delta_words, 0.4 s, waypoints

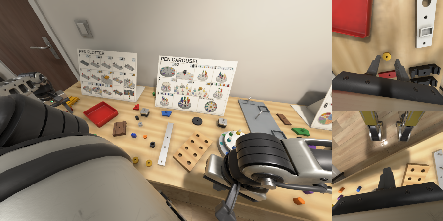R 151 385 73, 0 100 0, -90 0 44, 0. L -551 444 415, 0 100 0, -60 0 -80, 40. Base. Head 40 45. Camera 1270, 0 71 71, 100 0 0

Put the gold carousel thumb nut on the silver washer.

R right 0 open 1 L down 29 away 3 tipaway 0 B500500500
